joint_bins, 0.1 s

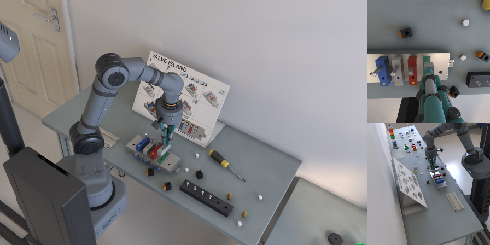R joints -48 80 15 110 -17 65 -93, 435 -51 980, -1 1 -100, 68 -73 -1, 7. Torso joints 736. Base. Camera -434 -606 2087, 63 35 -69, 55 -83 7

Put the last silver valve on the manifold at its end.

125 132 131 129 130 123 128 0 128 128 128 128
